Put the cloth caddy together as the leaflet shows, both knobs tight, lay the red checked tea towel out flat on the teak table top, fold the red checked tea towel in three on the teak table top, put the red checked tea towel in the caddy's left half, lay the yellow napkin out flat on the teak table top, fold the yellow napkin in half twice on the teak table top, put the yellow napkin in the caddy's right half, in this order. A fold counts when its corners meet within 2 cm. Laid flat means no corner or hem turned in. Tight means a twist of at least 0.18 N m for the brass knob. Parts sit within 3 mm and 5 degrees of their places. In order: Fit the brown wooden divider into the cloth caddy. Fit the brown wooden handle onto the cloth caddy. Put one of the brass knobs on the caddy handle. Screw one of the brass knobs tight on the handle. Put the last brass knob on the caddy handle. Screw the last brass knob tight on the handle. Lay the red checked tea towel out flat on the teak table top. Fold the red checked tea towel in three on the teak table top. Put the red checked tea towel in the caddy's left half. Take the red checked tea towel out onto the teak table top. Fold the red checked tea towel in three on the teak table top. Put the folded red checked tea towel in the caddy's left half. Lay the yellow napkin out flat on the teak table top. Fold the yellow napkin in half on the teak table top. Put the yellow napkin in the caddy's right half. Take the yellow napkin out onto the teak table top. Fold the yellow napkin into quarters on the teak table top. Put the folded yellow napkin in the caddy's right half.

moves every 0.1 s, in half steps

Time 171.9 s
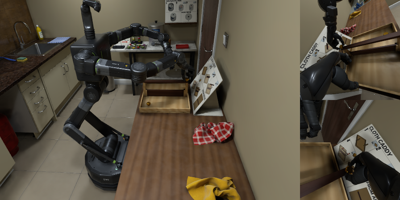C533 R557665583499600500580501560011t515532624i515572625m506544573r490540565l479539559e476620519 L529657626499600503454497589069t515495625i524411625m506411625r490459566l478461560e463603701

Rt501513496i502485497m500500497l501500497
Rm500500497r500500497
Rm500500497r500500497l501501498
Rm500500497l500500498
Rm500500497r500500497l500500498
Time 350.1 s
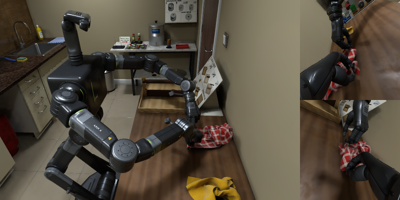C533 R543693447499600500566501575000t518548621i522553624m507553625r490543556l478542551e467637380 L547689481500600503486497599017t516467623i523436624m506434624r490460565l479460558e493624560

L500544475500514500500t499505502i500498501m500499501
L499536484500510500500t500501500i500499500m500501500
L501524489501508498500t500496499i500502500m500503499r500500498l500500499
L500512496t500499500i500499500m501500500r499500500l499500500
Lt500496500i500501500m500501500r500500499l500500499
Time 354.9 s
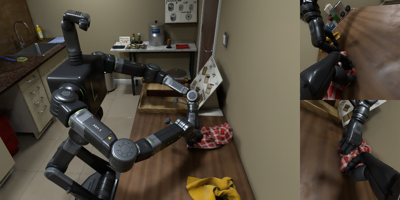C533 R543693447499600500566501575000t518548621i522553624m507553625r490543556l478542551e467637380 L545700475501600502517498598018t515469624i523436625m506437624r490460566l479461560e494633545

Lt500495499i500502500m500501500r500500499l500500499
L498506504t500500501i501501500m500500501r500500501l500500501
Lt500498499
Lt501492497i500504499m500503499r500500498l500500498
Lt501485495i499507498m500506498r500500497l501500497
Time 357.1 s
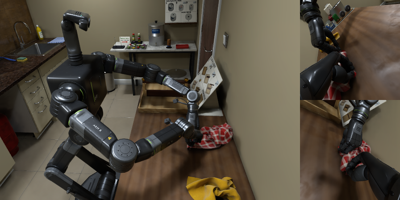C533 R543693447499600500566501575000t518548621i522553624m507553625r490543556l478542551e467637380 L545701475501600503517497598000t516458622i523446624m506445624r490460564l479461558e494633545

L498504504t501488496i499506498m499505498r500500497
Lt501490496i499505498m500505498r500500497l501500497
Lt501493497m500504499
L498504504t500496498i499503499m500502500r500500497
Lt500497499r500500497l500500498
Lt500498500i500502500m500500501
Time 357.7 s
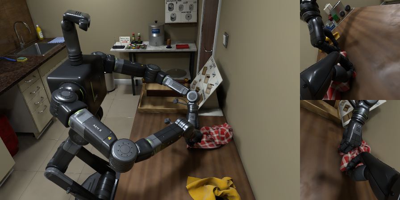C533 R543693447499600500566501575000t518548621i522553624m507553625r490543556l478542551e467636380 L545701475501600503517497598000t516454621i523447624m506449622r491460560l480461554e494633544

L498506504t500499500i500501500m500499501r499499498l500499498
hold
L498506504t501491497i499505498m500503499
Lt502482491i498510496m500507496r500498499l500499500
Lt502480490i498511495m500508496
L498504504m500509496l500499499
Lr500499499
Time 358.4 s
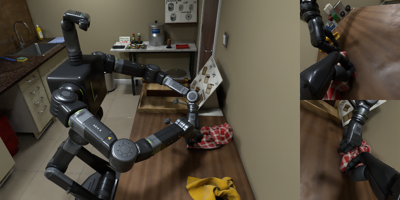C533 R543693447499600500566501575000t518548621i522553624m507553625r490543556l478542551e467636380 L545701475501600502517497598000t516454622i524449624m507450622r490458557l479459552e494633544

Lt502480490i497510496l500499499
L497504505i497511496
Lt502479489m497508496
Li497511495m497509496
Lt502478489
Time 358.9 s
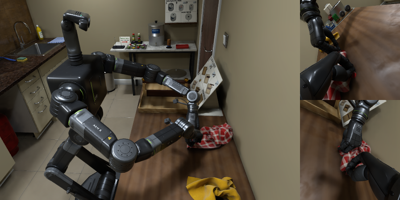C533 R543693447499600500566501575000t518548621i522553624m507553625r490543556l478542551e467636380 L545701475501600503517497598000t515450620i524450624m505454621r490457556l478458551e494633544

Lt503482491r499499499
L498504504
L499498502
L498498504500498500500
L497498505
L498492508500496500500
L498486508500494500500
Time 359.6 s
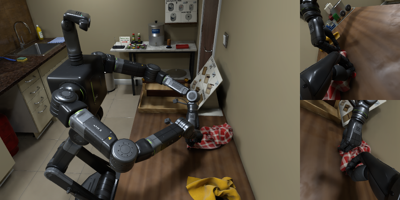C533 R543693447499600500566501575000t518548621i522553624m507553625r490543556l478542551e467636380 L545701476500600503516497599000t515449620i524450624m504455621r490457556l478458551e494633546

L499480506501492498500
L499480506500492500500
L498478508500492500500
L498478508498492499500
L498504499500502500500
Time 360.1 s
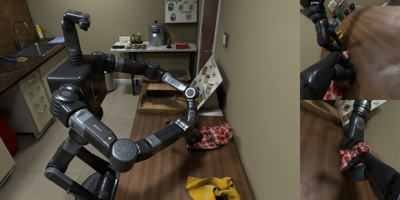C533 R543693447499600500566501575000t518548621i522553624m507553625r490543556l478542551e467636380 L546696477501600503509497600000t515449620i524450624m504455621r490457556l478458551e494630551

hold
hold
hold
hold
L498492504500498500500t503487493i497509496m501503498l500500499
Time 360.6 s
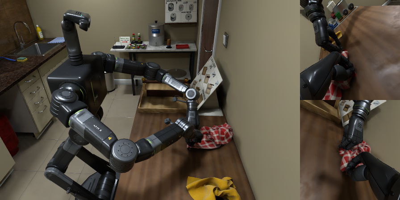C533 R543693447499600500566501575000t518548621i522553624m507553625r490543556l478542551e467636380 L546698477500600503511497599000t515449620i524450624m504455621r490457556l478458551e494632549

L499486506501494498500t502490495i497508497m501501499
L498480508499490497500t501495498i498505498m501499501r500501501l500501501
L498476512499488497500t500506502i499500500m501493503r500502506l501501503
L499474515500486500500t499517504i501493500m501487504l501502505
L499474520500484500500t499513504i500497500m501490504r500502508l501502508
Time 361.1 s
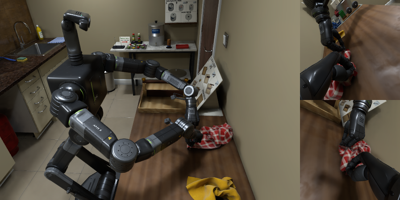C533 R543693447499600500566501575000t518548621i522553624m507553625r490543556l478542551e467636380 L546694479501600503503497600000t516452621i524446625m506452622r490459560l478460553e494629555

L496474521500482500500t499517503i501492500m500487503
L497476523500480500500t499506501i500498500m500495501
L497478523500480500500t500508500i500493500m500492500r500500502
L498482521500482500500t500502500i499498500m500498500
L500486518498488499500t500507500i499493500m500493500e496484521
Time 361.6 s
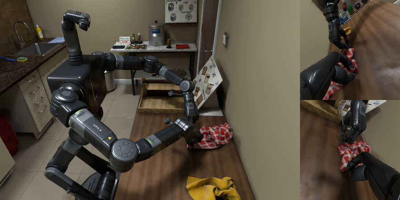C533 R543693447499600500566501575000t518548621i522553624m507553625r490543556l478542551e467636380 L546688484501600503487497599016t515469624i524438625m506437625r490460566l479461559e492625564

L500490513500492500500t500508500i500492500m500492500
L500492509500494500500i500493500
hold
L497498501
hold
hold
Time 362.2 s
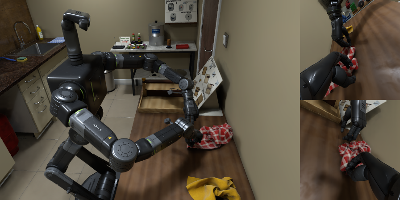C533 R543693447499600500566501575000t518548621i522553624m507553625r490543556l478542551e467636380 L546687486501600503482497598032t515477624i524430625m506430625r490460566l479461560e491623566

R497488501 L495498504
R496476500 L494496508t500501500i500499500
R495462502 L488492514500498500500
R491454504 L485490517500496500500m500499500
R490446506 L483490520500494500500
